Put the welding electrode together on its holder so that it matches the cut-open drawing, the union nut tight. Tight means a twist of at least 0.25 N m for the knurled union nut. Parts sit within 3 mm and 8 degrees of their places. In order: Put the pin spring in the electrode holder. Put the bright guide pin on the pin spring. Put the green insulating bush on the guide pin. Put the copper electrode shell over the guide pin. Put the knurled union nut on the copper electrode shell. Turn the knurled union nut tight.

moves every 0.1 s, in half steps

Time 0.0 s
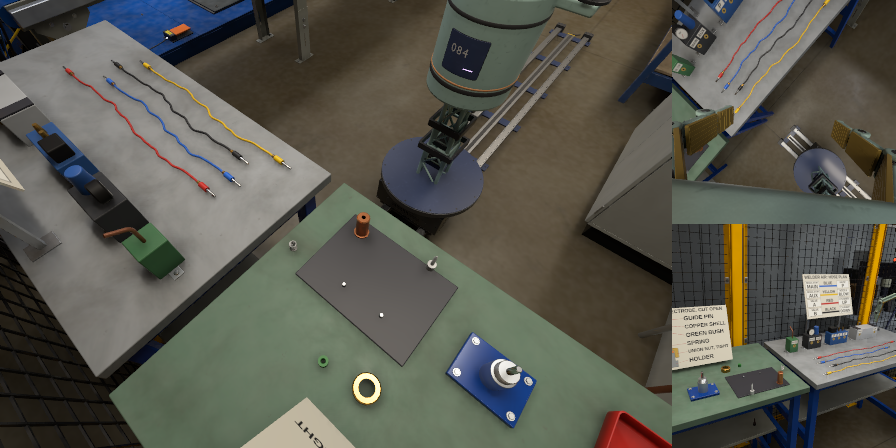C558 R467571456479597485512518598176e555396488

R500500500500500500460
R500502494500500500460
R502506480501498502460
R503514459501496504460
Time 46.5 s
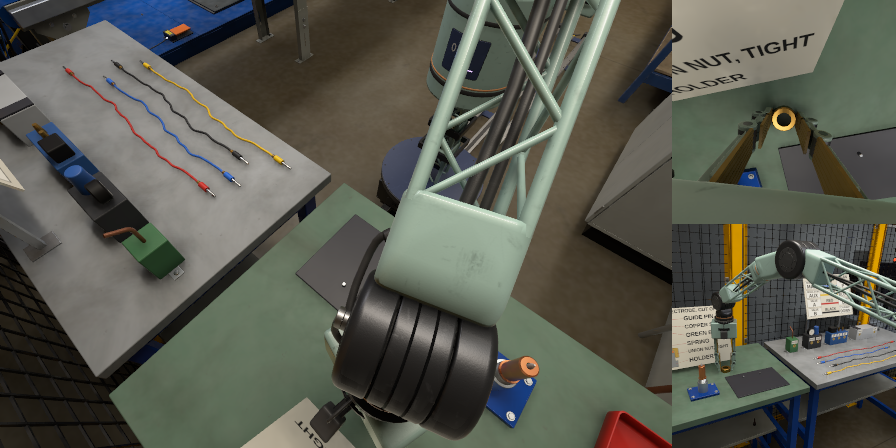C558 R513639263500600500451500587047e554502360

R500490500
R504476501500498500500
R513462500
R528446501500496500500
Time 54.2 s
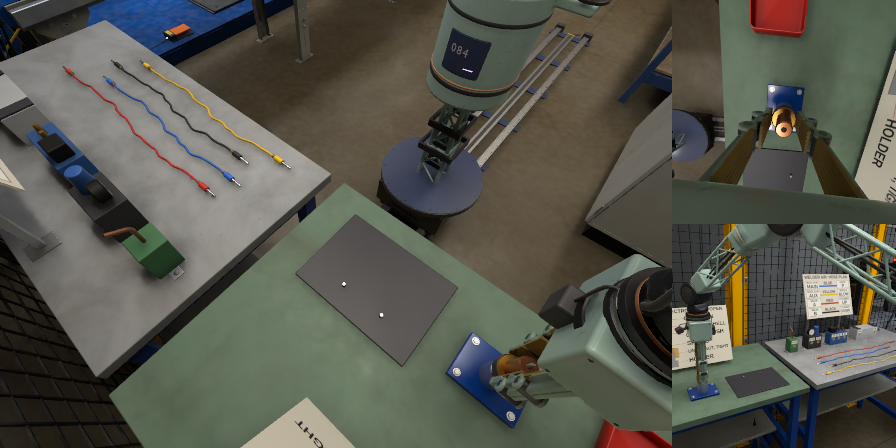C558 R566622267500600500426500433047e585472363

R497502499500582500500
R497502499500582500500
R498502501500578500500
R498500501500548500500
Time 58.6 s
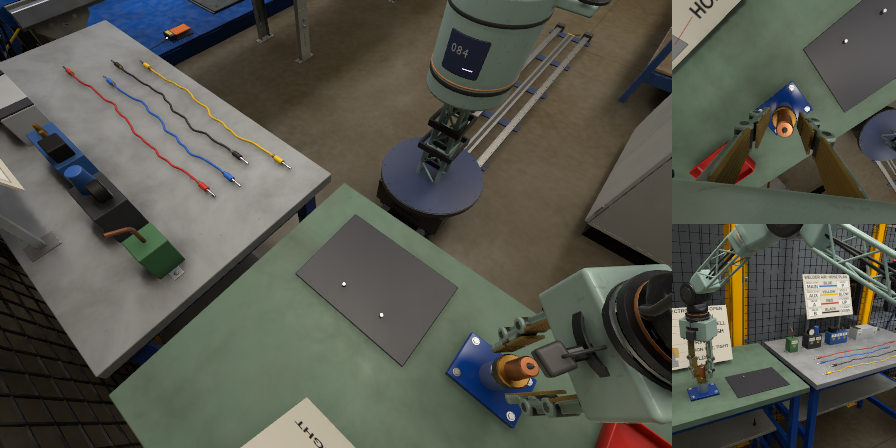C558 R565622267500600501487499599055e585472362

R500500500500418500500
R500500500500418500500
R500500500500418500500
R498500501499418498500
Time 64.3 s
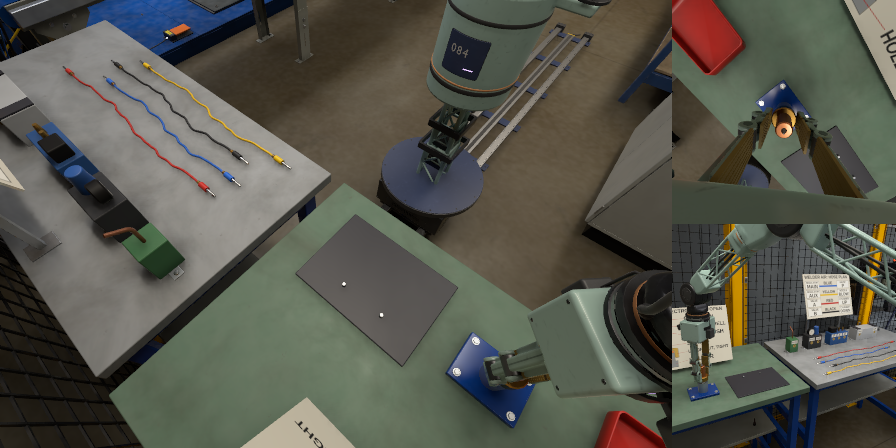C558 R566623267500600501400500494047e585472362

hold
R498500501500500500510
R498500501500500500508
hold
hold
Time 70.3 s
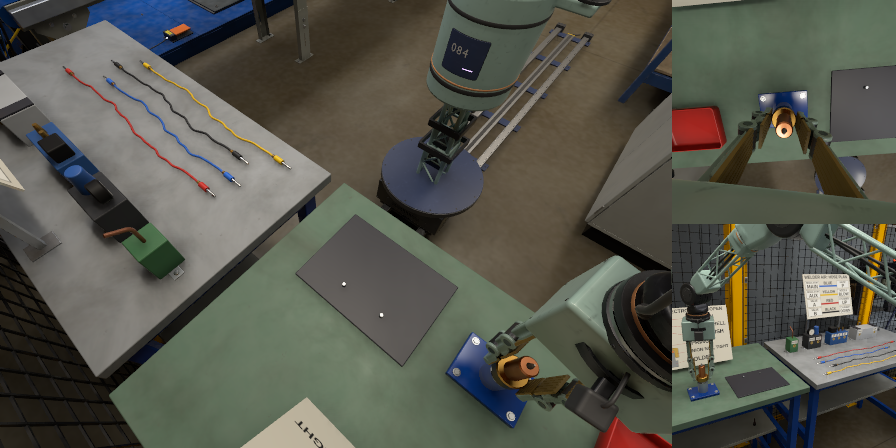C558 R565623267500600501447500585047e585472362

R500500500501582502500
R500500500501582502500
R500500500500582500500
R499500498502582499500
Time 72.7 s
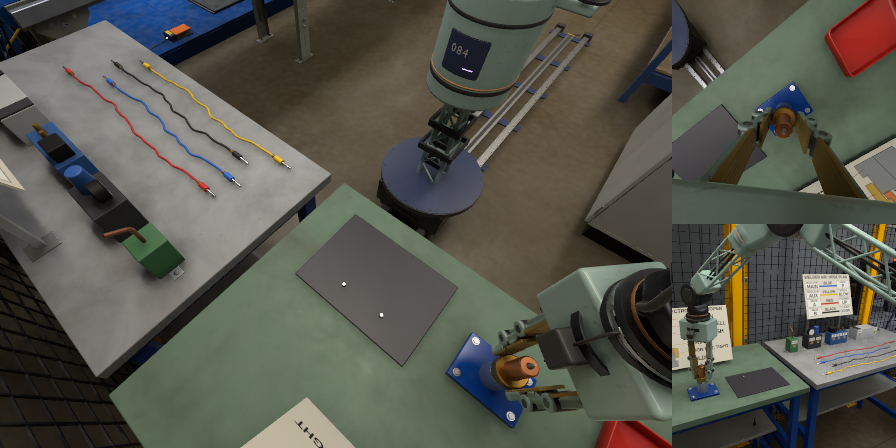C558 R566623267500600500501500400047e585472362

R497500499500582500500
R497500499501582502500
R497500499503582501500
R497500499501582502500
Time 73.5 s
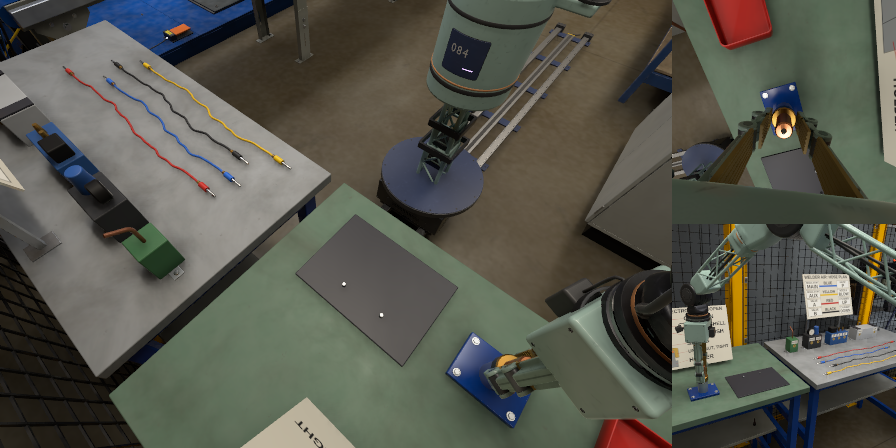C558 R566623267500600500406500465047e585472362

R498500501500564500500
R498500501500532500500
hold
hold
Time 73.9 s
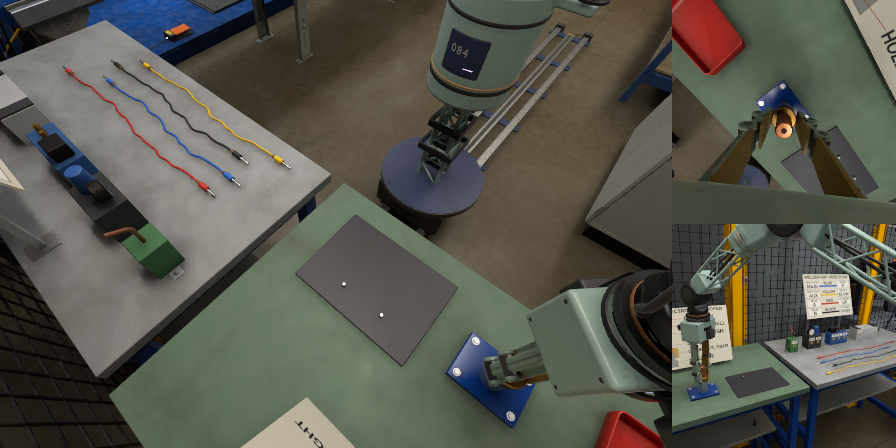C558 R566623267500600500400500494047e585472362

R498500501500500500510
R498500501500500500508
hold
R500500500
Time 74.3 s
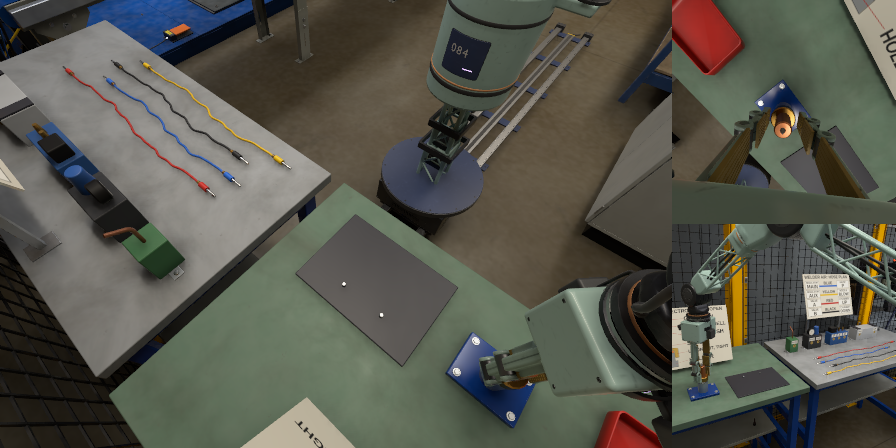C558 R565623267500600500400500494055e585472362

R500500500500494500500
R500500500500466500500
R500500500500434500500
R500500500500418500500
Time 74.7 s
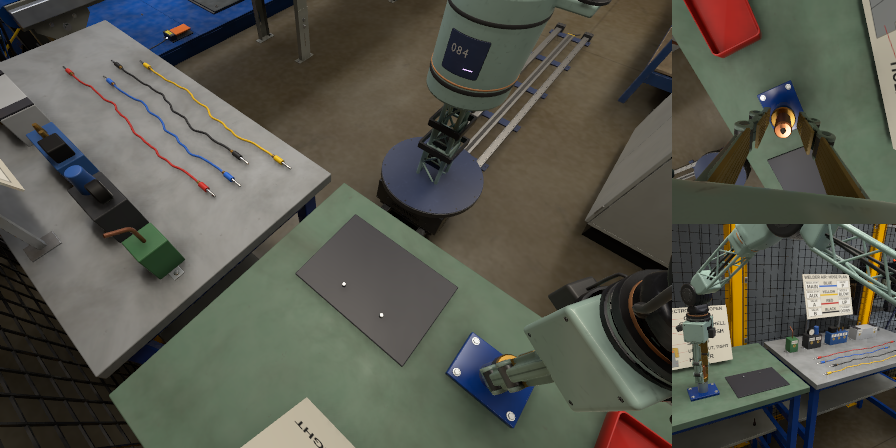C558 R565623267500600500407500463055e585472362

R500500500500416500500
R500500500500418500500
R500500500500418500500
R500500500500418500500
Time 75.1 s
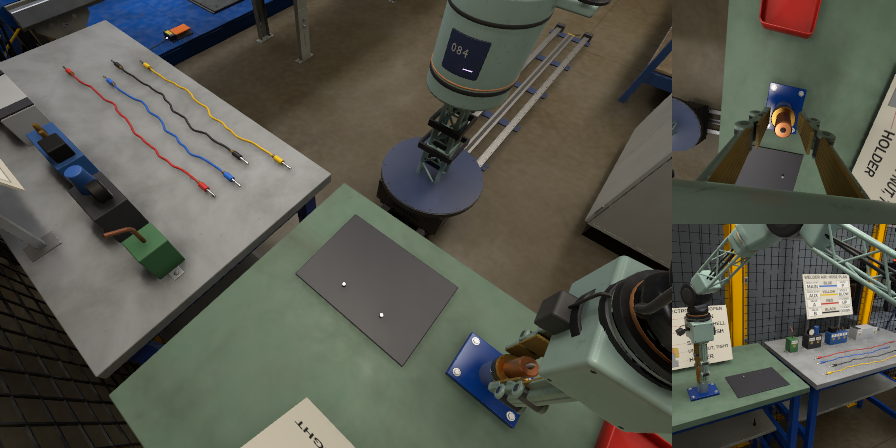C558 R565623267500600500446500416055e585472362

R500500500499418498500
R500500500499418498500
R500500500500418500500
R500500500500418500500
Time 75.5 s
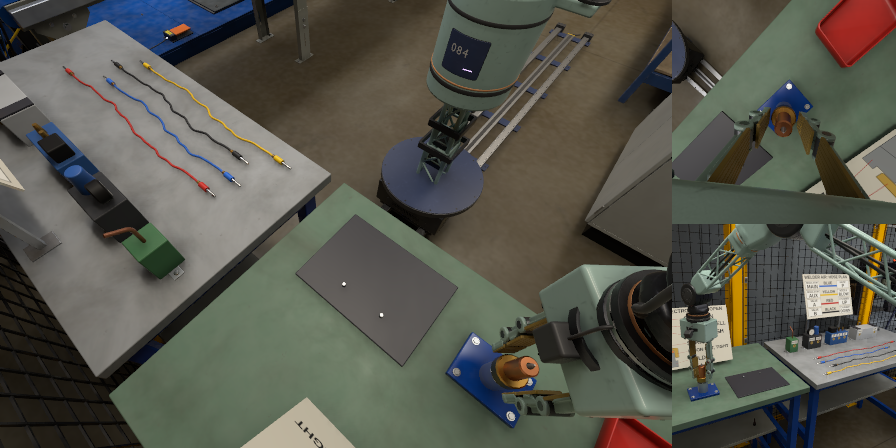C558 R565623267500600500504500400055e585472362

R500500500500418500500
R500500500500418500500
R502500499500418500500
R500500500500418500500
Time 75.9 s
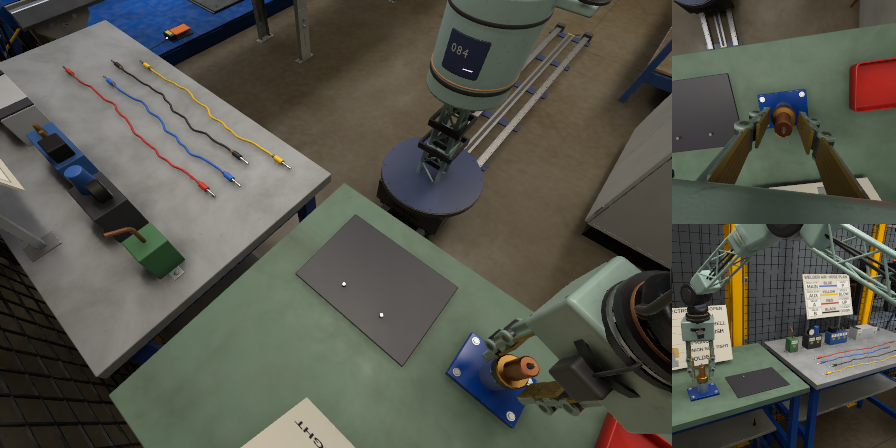C558 R566623267500600500561500421055e585472362

R498500501500418500500
R500500500500418500500
R500500500500418500500
R500500500500418500500
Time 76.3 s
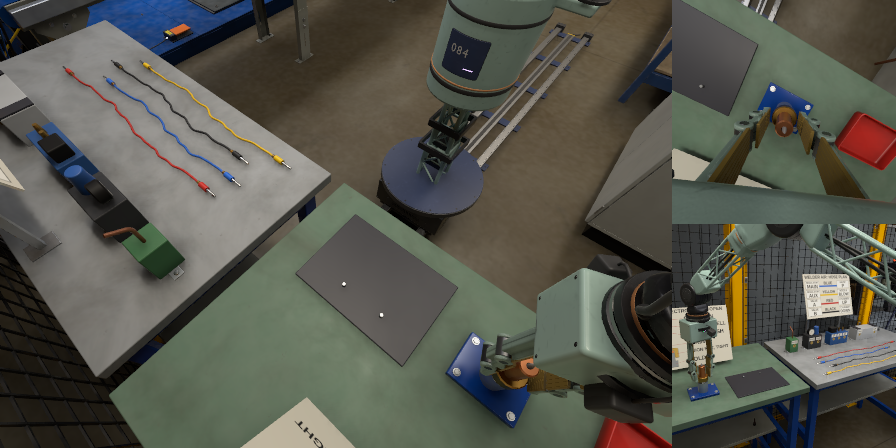C558 R565623267500600501596500471055e585473362

R500500500501418497500
R500500500501418497500
R500502500500418500500
R500500500498418501500
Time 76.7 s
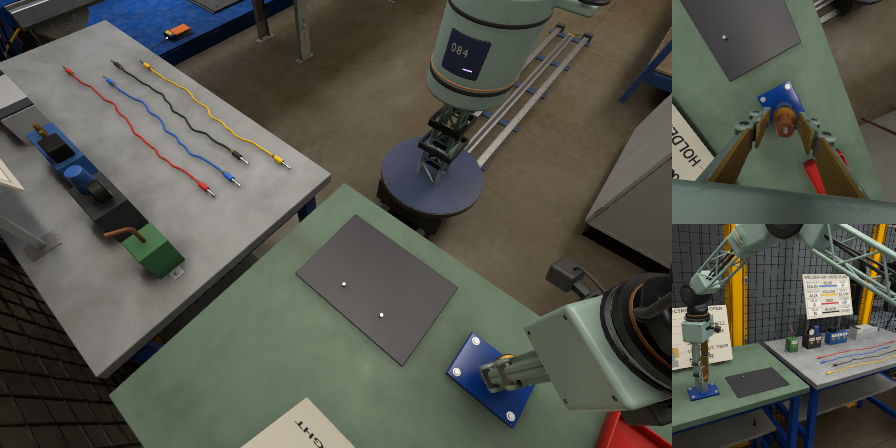C558 R565623267500600501595500531055e585473362

R500498500500418500500
R500500500500418500500
R500502500499418498500
R500500500499418498500
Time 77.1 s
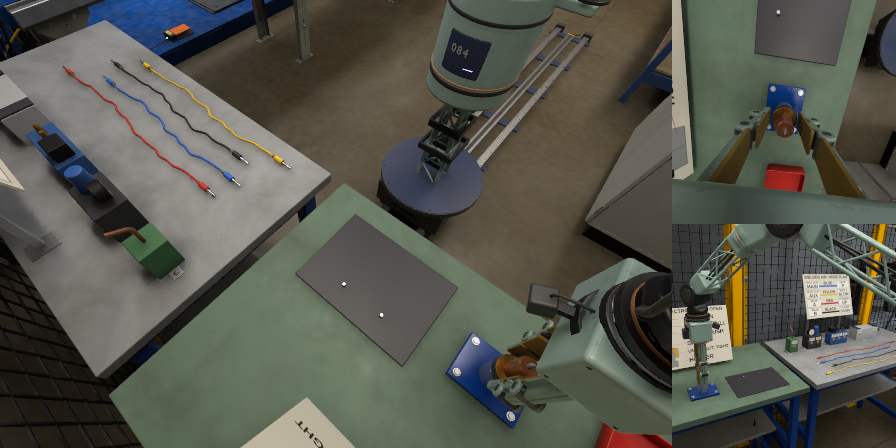C558 R565623267500600501560499580055e585473362

R500498500500418500500
R502500499500418500500
R500500500500418500500
R498500501500418500500
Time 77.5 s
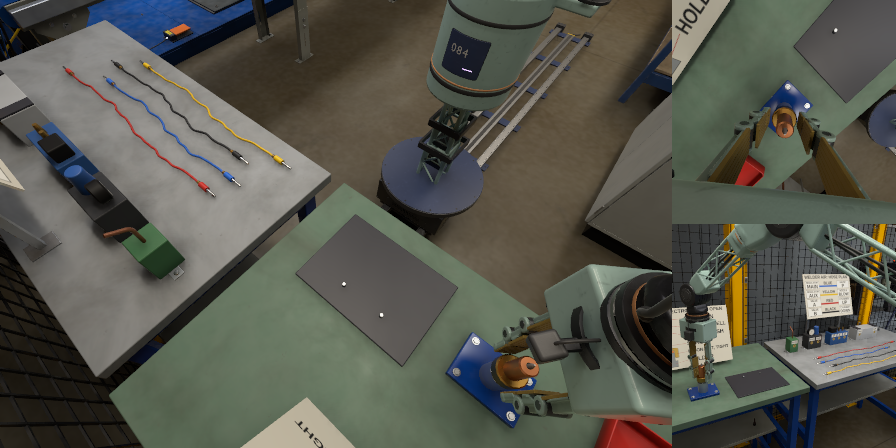C558 R565623267500600501503499600055e585473362

R500500500499418498500
R500500500499418498500
R500502500500418500500
R500500500500418500500
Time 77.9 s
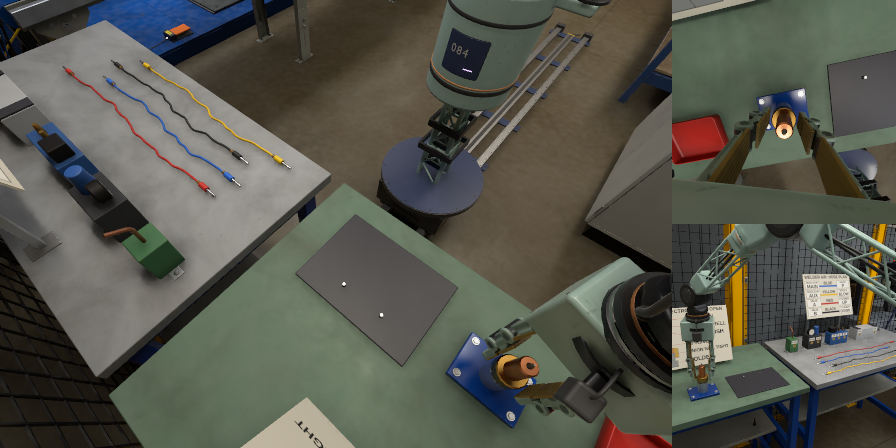C558 R565623267500600501444499583055e585473362

R500500500499418498500
R500500500499418498500
R500500500500438500500
R500500500500470500500
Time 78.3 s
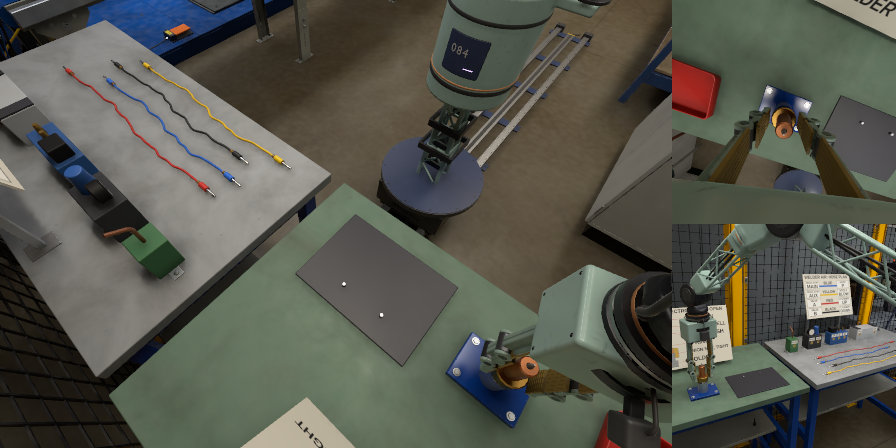C558 R565623267500600501411499545055e585473362

hold
R500500500
R500500500500500500482
hold
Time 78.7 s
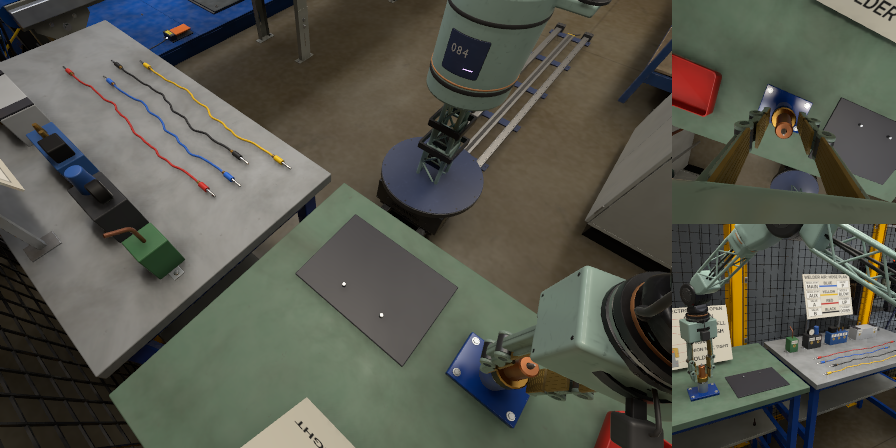C558 R565623267500600501410500544054e585473362

R500500500
hold
hold
hold
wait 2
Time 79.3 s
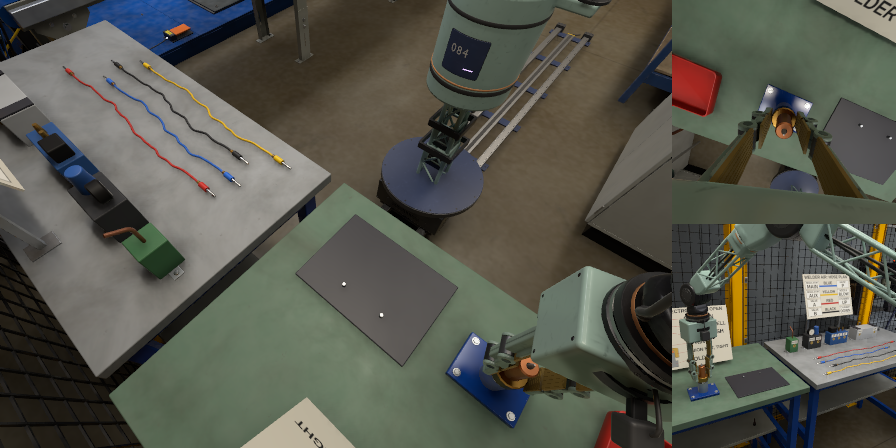C558 R565623267500600501410500544047e585473362

R500500500500536500500
R500500500500570500500
R500500500500582500500
R500500500501582502500
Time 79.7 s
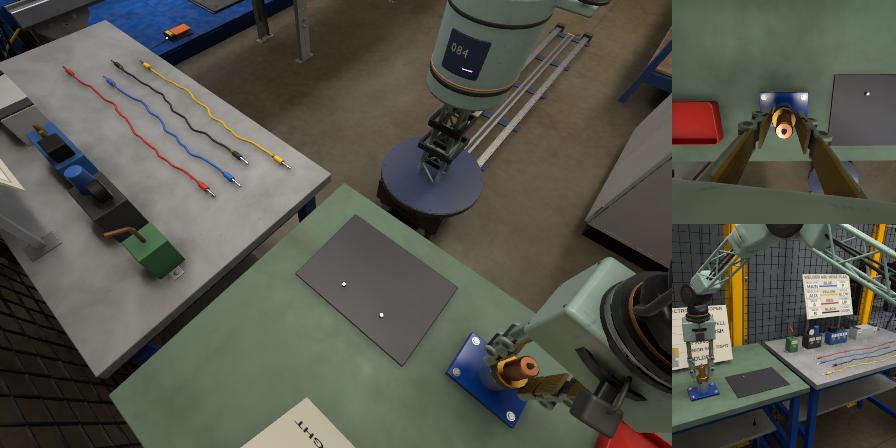C558 R565623267500600501441500581047e585473362

R500500500501582502500
R500500500501582502500
R500500500501582502500
R500500500501582502500
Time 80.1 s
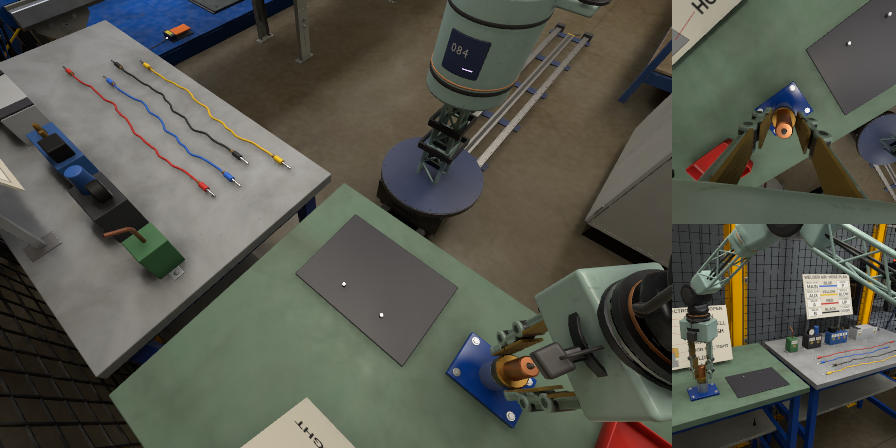C558 R565623267500600500498500600047e585472362

R499500498503582501500
R499500498502582499500
R499500498502582499500
R499500498502584499500
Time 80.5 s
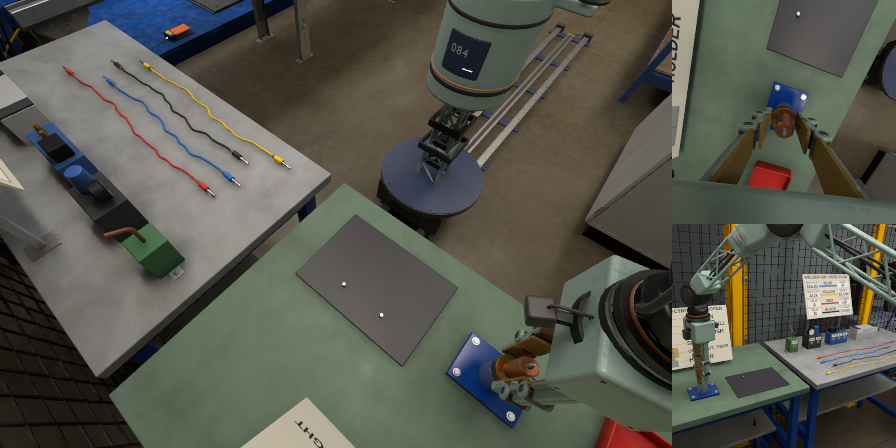C558 R565623267500600500556500583047e585472362

R499500498502584499500
R499500498502582499500
R499500498500582500500
R499500498500582500500
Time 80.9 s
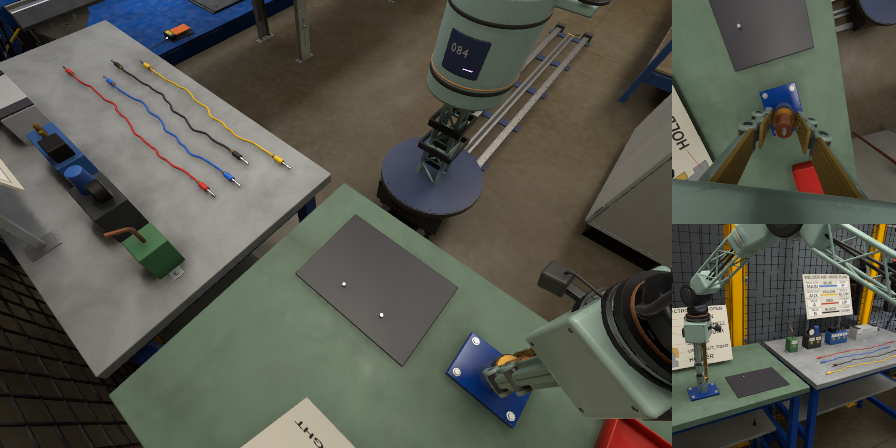C558 R566623267500600501594500535047e585473362

R499500496500582500500
R499500496500582500500
R499500496500584500500
R499500496500584500500
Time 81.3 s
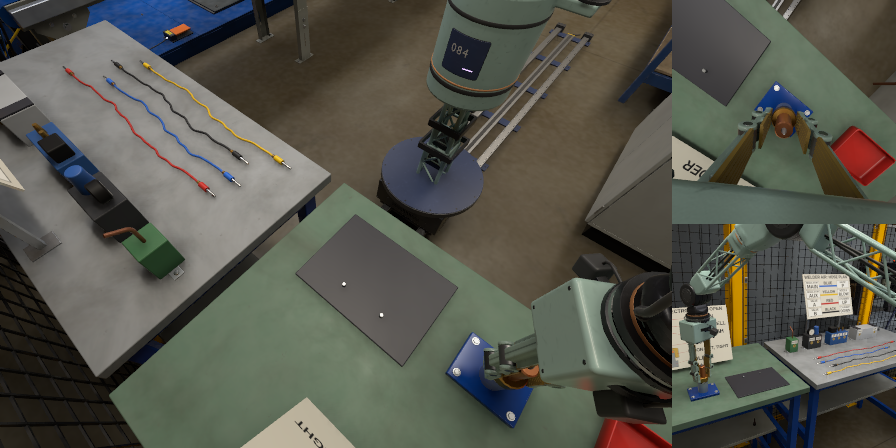C558 R566623267500600501598500482047e585473362

R499500496498582501500
R497500497499582503500
R497500497499582503500
R497500497501582502500
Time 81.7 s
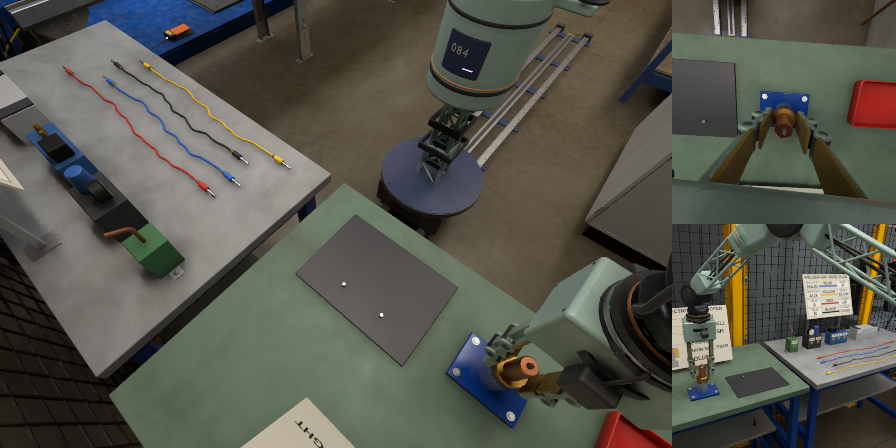C558 R566623267501600501564500424047e585473362

R497500497501582502500
R497500497501582502500
R497500497501582502500
R497500499501582502500
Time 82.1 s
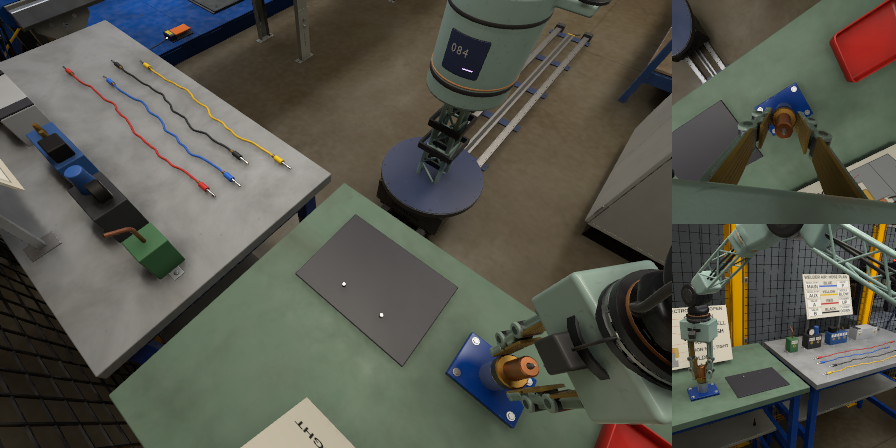C558 R566623267501600500509500400047e585472362

R497500499503582501500
R497500499503584501500
R497500499503584501500
R497500499503582501500
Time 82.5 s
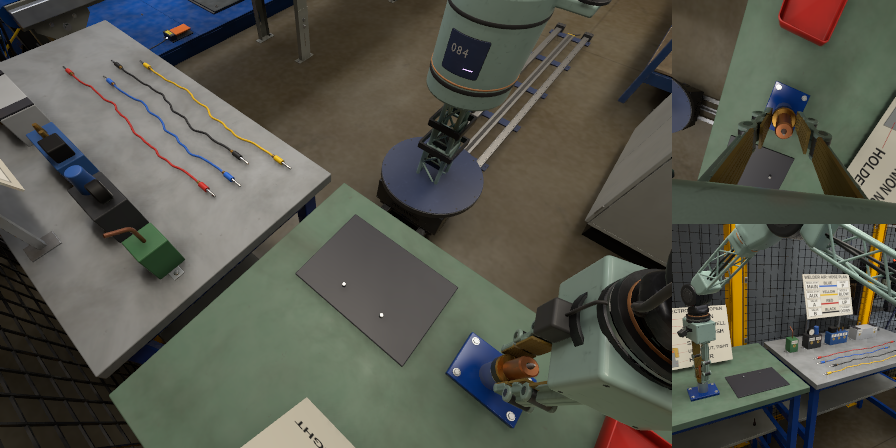C558 R566623267500600500449500414047e585472362

R497500499503582501500
R497500499502582499500
R497500499500582500500
R498500501500582500500
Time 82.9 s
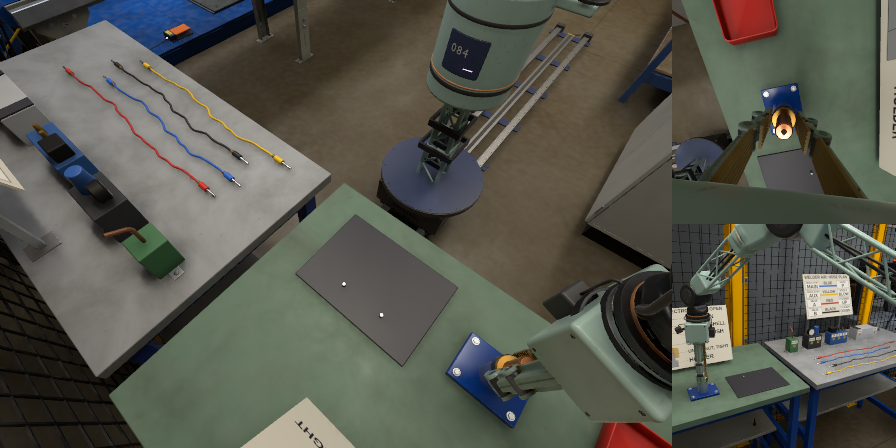C558 R566623267500600500409500459047e585473362

R498500501500582500500
R498500501500564500500
R498500501500532500500
hold
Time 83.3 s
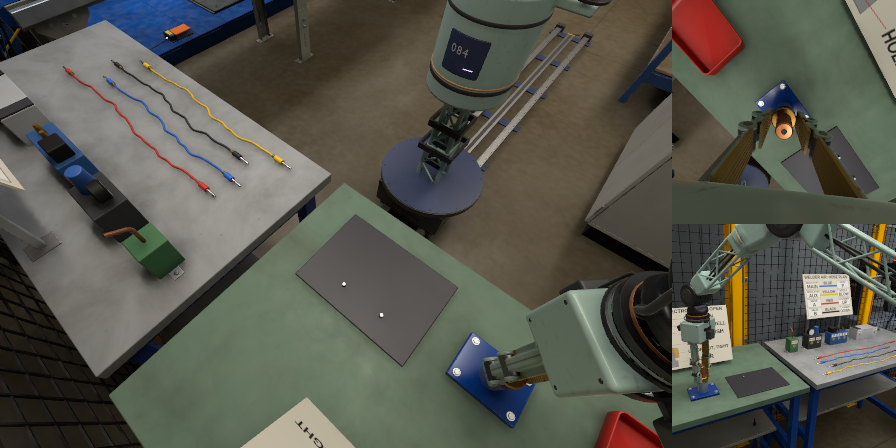C558 R566623267500600500400500495047e585473362

hold
R498500501500500500510
R498500501500500500508
hold
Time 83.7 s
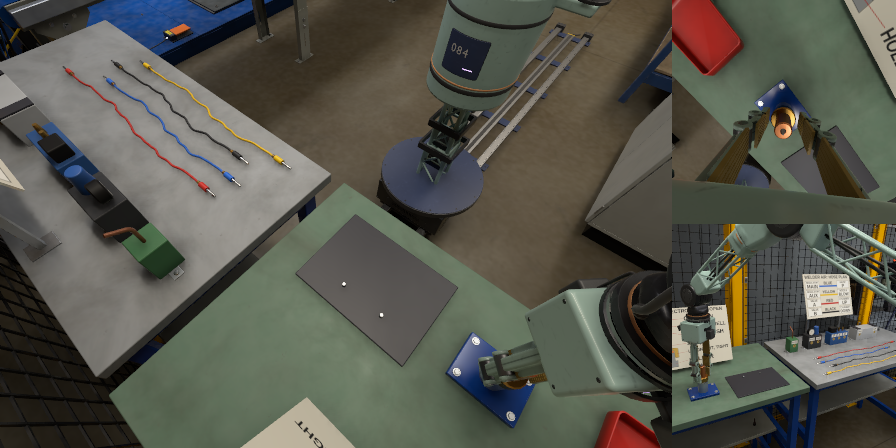C558 R565623267500600500400500495057e585473362

hold
R500500500500494500500
R500500500500464500500
R500500500500434500500
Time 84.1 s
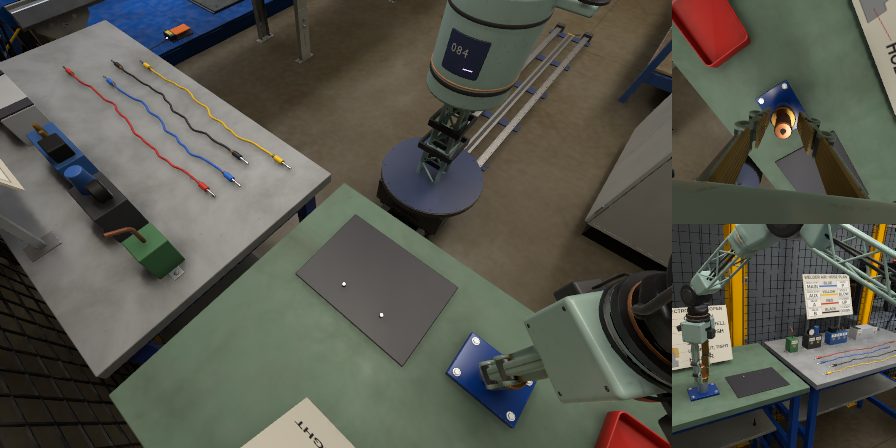C558 R565623267500600500403500478055e585473362

R500500500500420500500
R500500500500418500500
R500500500499418498500
R500500500501418497500
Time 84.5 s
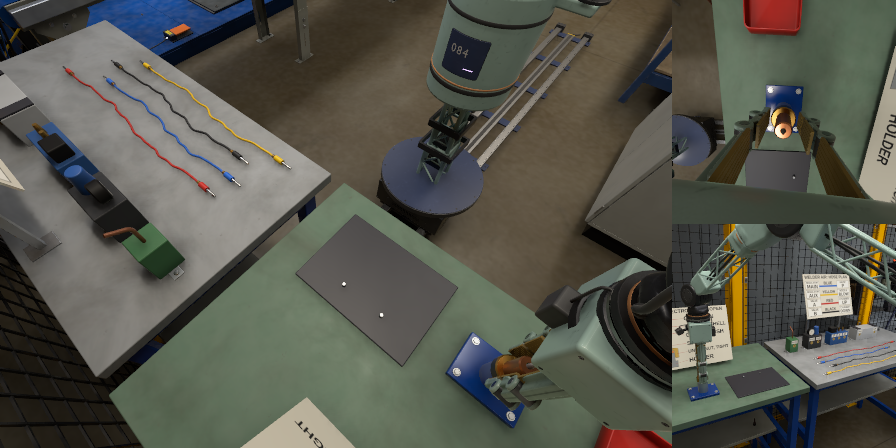C558 R565623267500600500433500426055e585473362

R500500500500418500500
R500500500500418500500
R500498500500418500500
R500500500500418500500
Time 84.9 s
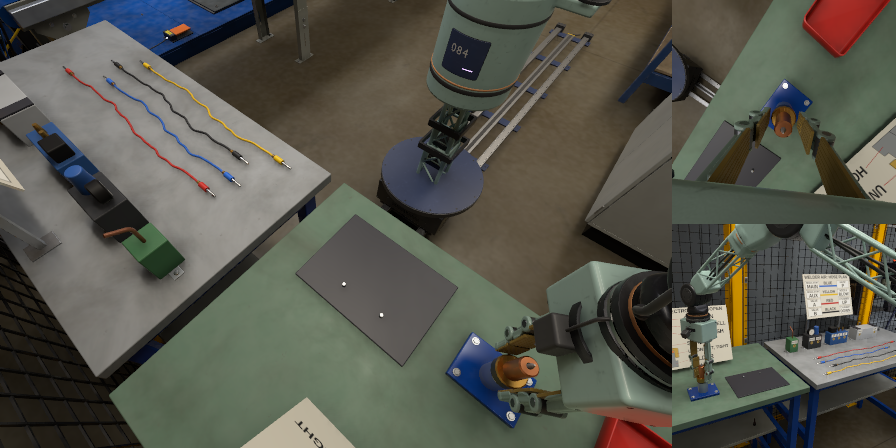C558 R565623267500600501488501401055e585473362

R502502499500418500500
R500500500499418498500
R500500500499418498500
R498500501500418500500
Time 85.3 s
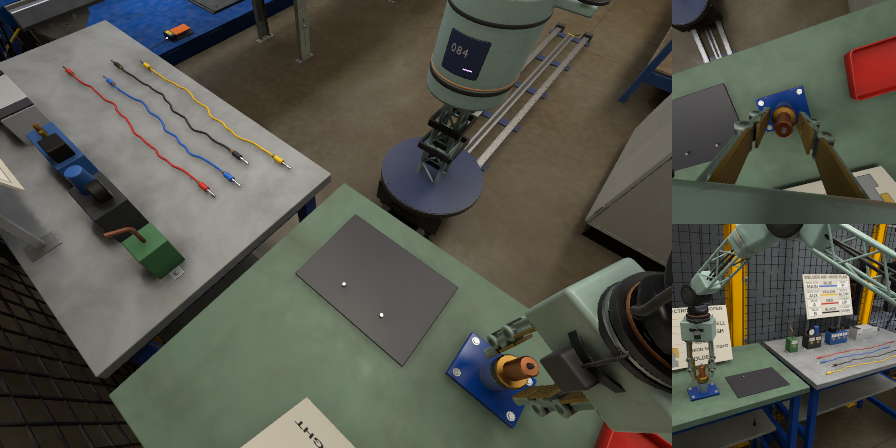C558 R565623267501600501547500412055e585473362

R500500500500418500500
R500500500500418500500
R500500500500418500500
R500500500500418500500
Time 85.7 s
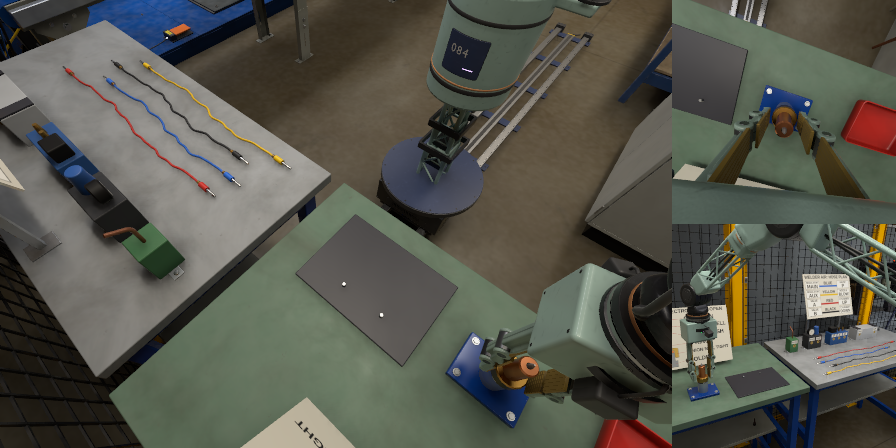C558 R565623267500600501589500455055e585473362

R500500500500418500500
R500500500499418498500
R500500500499418498500
R500500500500418500500
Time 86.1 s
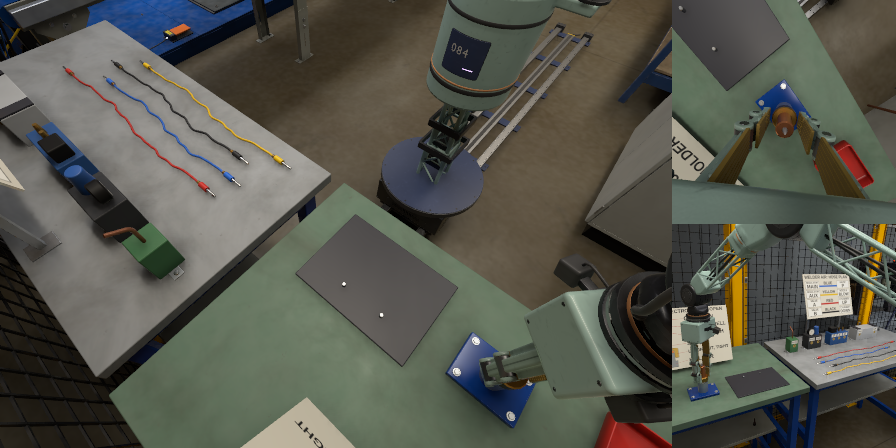C558 R565623267500600501599499515055e585473362

R500500500500418500500
R500500500500418500500
R498500501500424500500
R500500500500452500500
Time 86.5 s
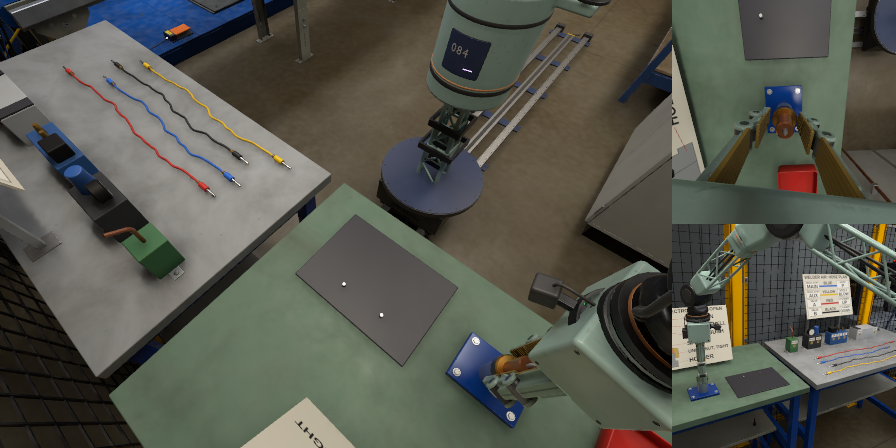C558 R565623267500600501575499566055e585473362

hold
hold
R500500500500502500482
hold
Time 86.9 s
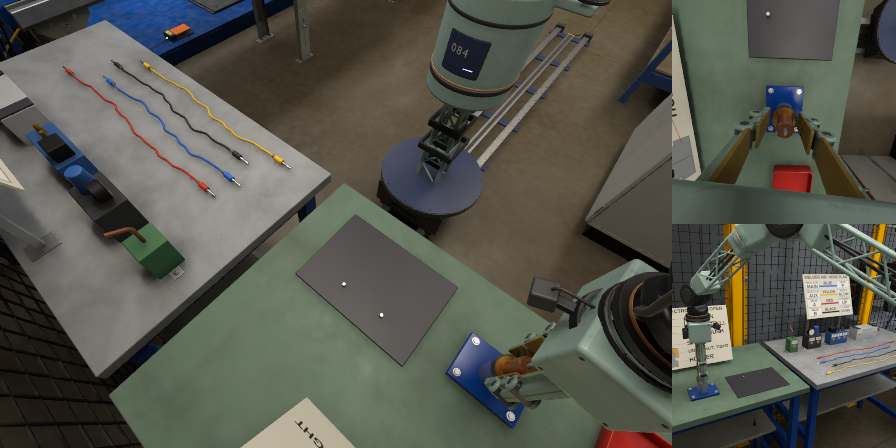C558 R565623267500600501573499568055e585473362

hold
hold
R499500498
hold
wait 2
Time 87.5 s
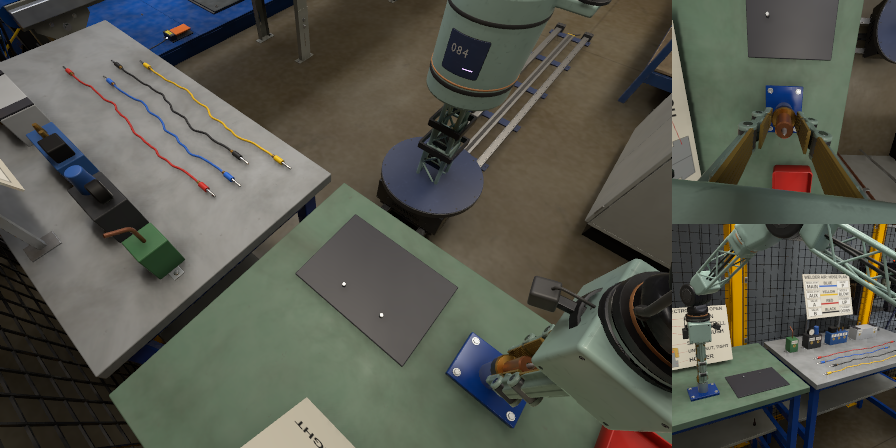C558 R565623267500600501573499568047e585473362

R499500498500534500500
R499500498500568500500
R499500498500582500500
R499500498501584502500
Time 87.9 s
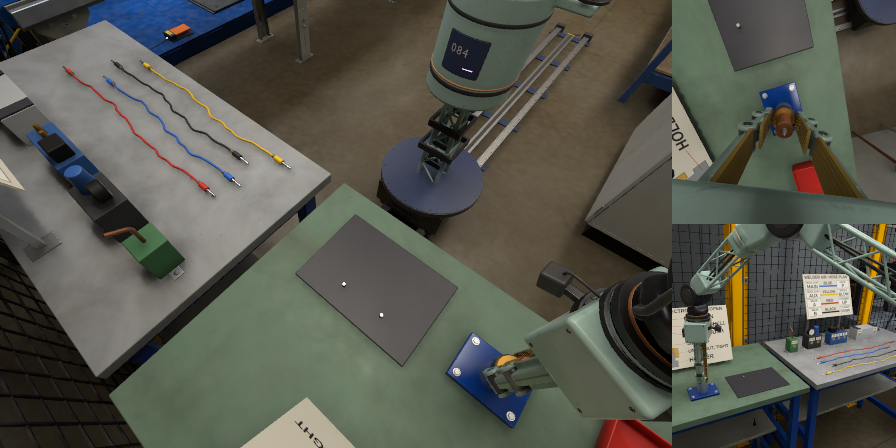C558 R566623267500600501594499535047e585473362

R499500498501584502500
R499500498501584502500
R499500498499584503500
R499500498499584503500
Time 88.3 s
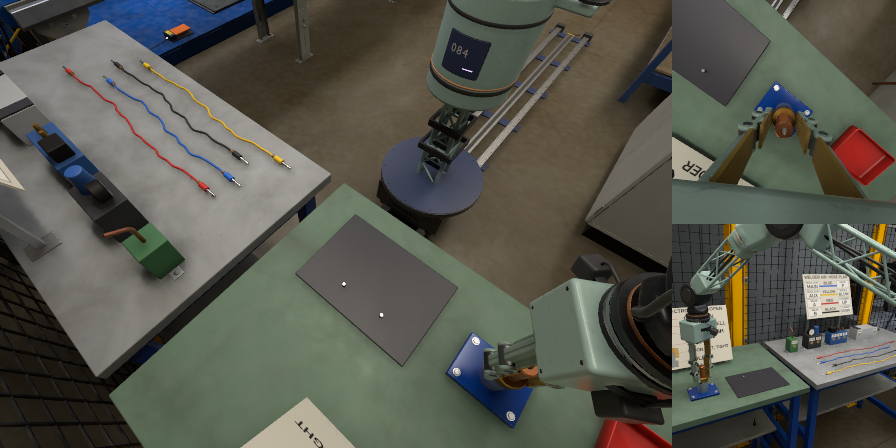C558 R566623267501600501597499474047e585473362

R497500499501584502500
R497500499501584502500
R497500499501584502500
R499500498501584502500
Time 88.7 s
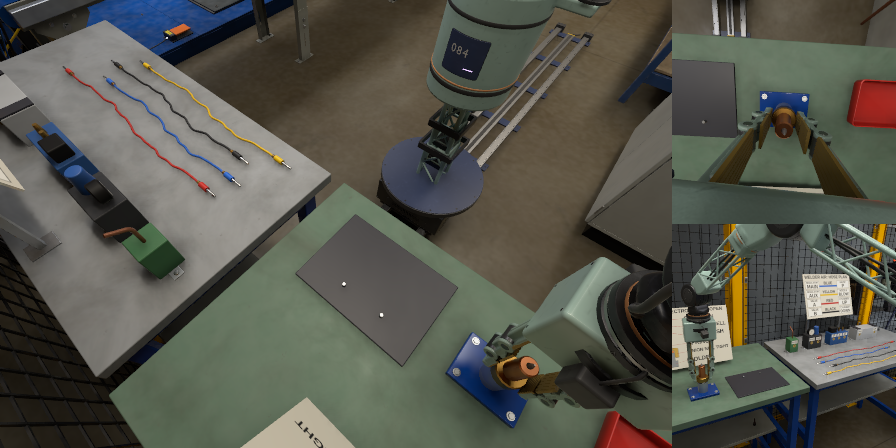C558 R566623267501600500564500423047e585473362

R499500498501584502500
R497500499503580501500
R497500499503566501500
R497500499503552501500
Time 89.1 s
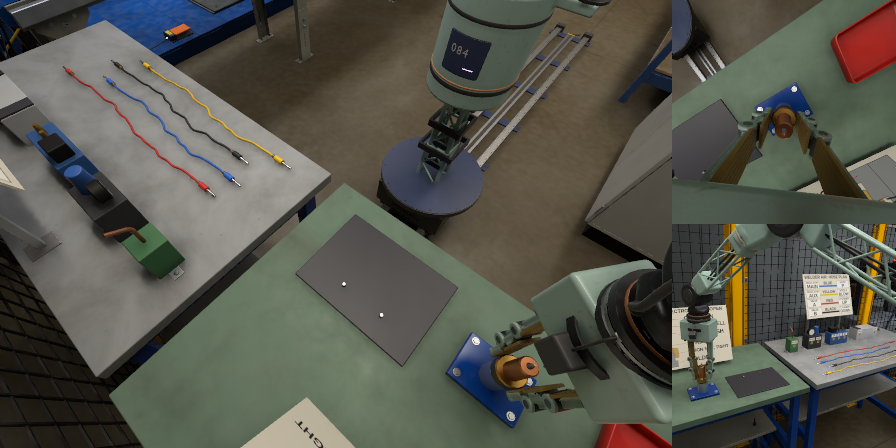C558 R566623267501600500513500401047e585472362

R497500499503546501500
R497500499503546501500
R497500499503546501500
R497500499503546501500
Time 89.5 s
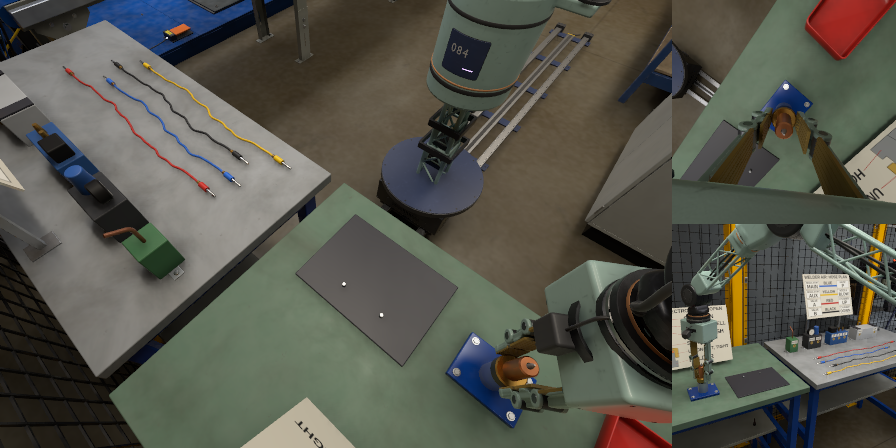C558 R566624267500600500479500402047e585472362

R497500499502546499500
R497500499502548499500
R497500499502550499500
R497500499502546499500
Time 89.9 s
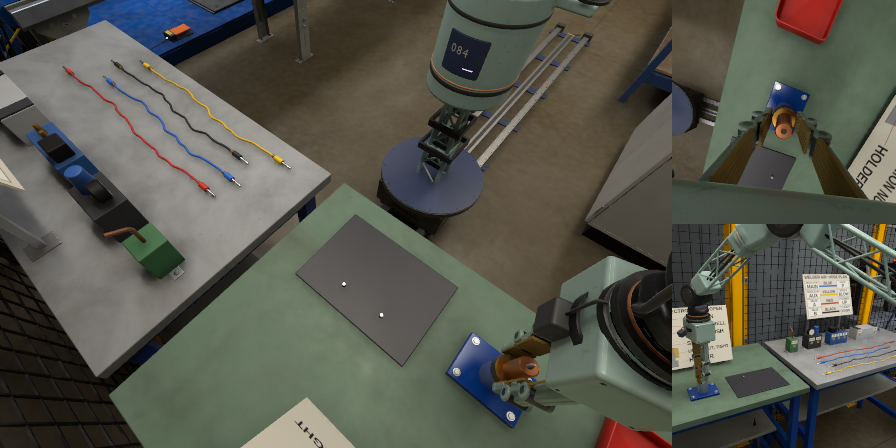C558 R566624267500600500449500414047e585473362

R497500499500536500500
R499500498500526500500
R499500498500520500500
R499500498500518500500
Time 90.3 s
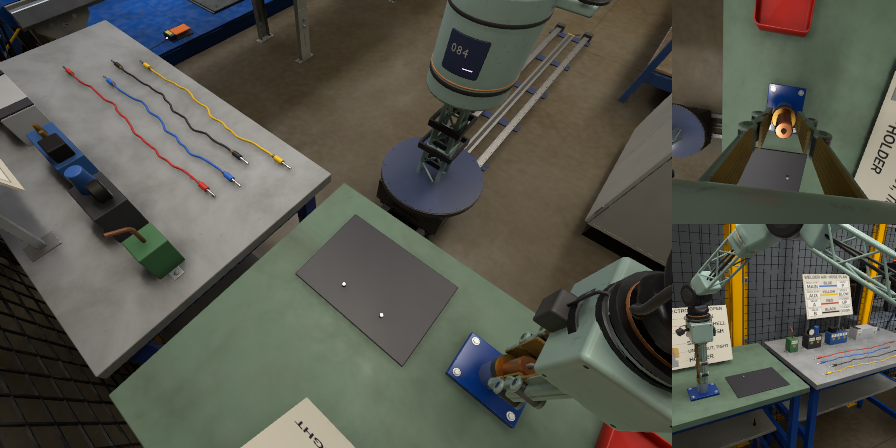C558 R566624267501600501434501425047e585473362

R499500498500518500500
R499500498501522502500
R497500499501532502500
R497500499500542500500
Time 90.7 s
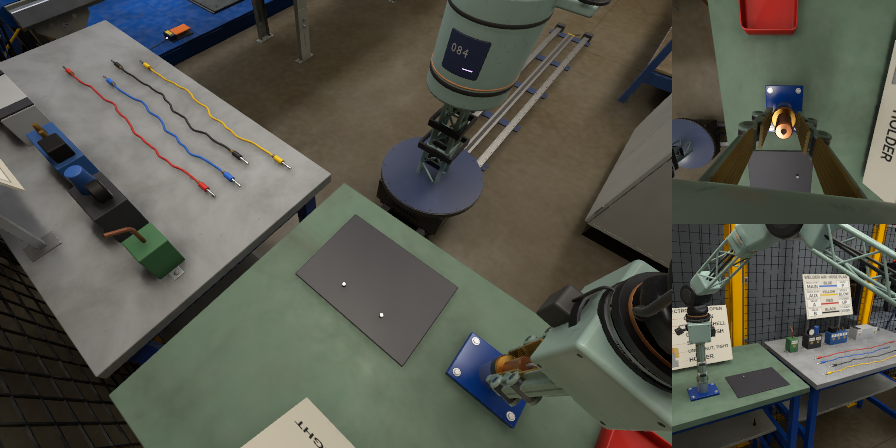C558 R566623267501600502422501437046e585474362

R497500499498548501500
R499500498497548503500
R500500500502484499500
hold
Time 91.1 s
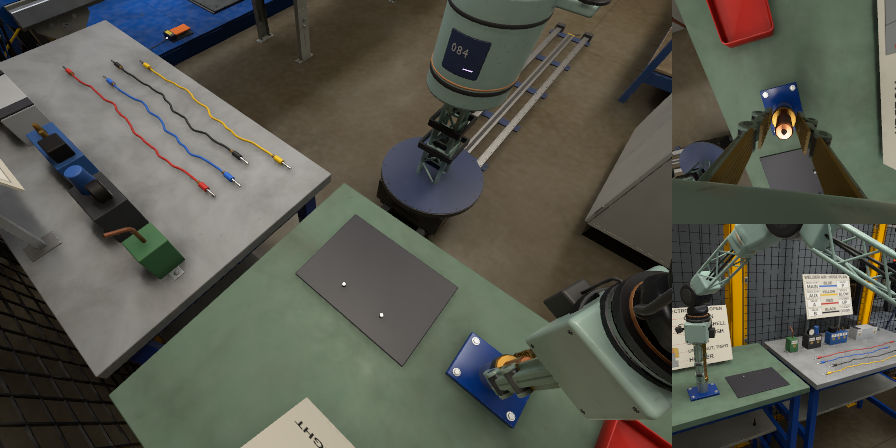C558 R566624267500600501413501450047e585473362

hold
hold
hold
R500500500501500502513
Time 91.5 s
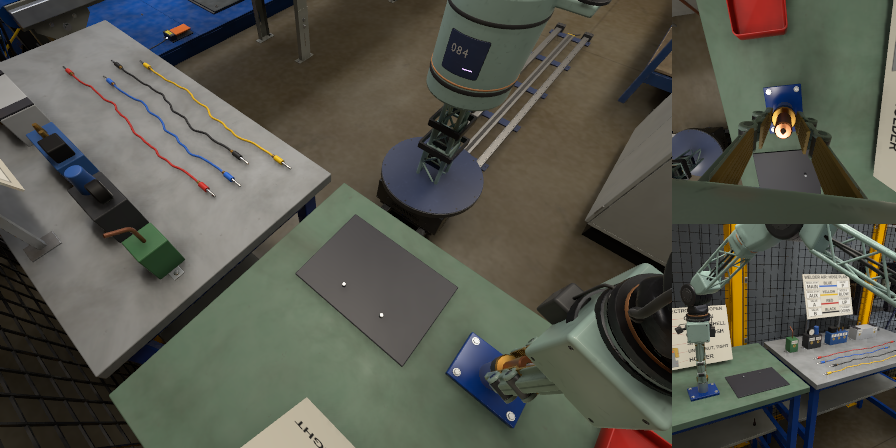C558 R565623267501600502418502443046e585474362

hold
hold
hold
hold
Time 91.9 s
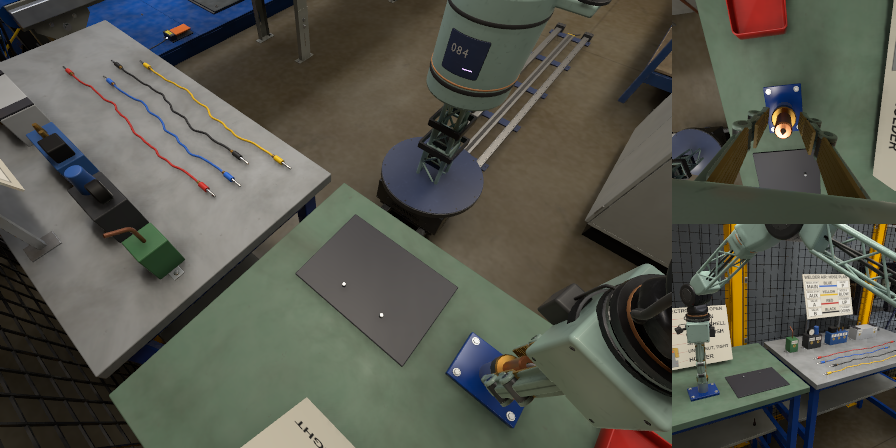C558 R565624267501600502418502443059e585474362

hold
R500496500500500500521
R500490500
R500480500
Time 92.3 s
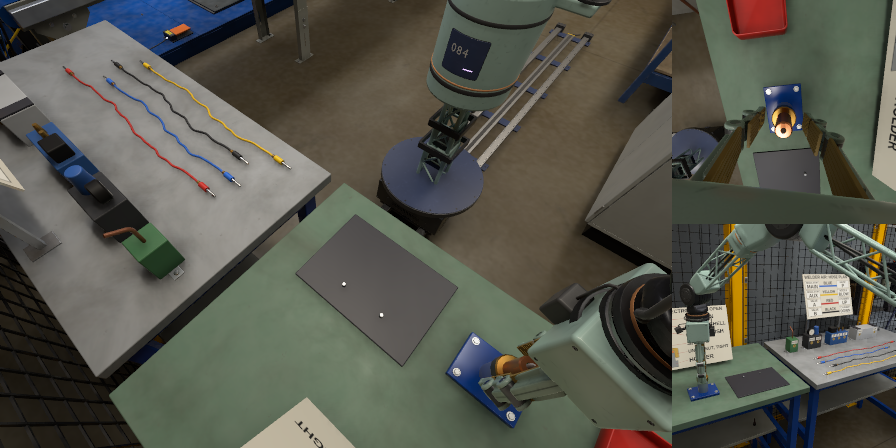C558 R565623267501600502418502443080e585473362

R499466503497500499500
R496452508494500496500
R488440516489500493500
R480434528484502488500
